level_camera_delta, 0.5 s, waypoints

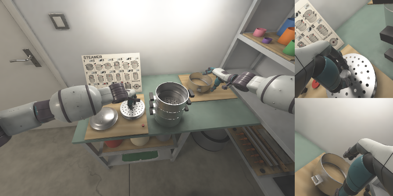R 453 554 685, -11 90 42, -22 -44 87, 118, tips 21 -11 153, 33 125 155, 9 130 155. L -105 622 514, 0 100 0, -13 0 -99, 21, tips 22 -37 153, 35 -79 155, 9 -77 154. Base. Head -8 47. Camera 683, 0 73 68, 100 0 0

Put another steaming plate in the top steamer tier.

R500499500500500500463t500522501i500485500m500481500 L501375500500500500485t502478493i498513496m500511496 B500500500
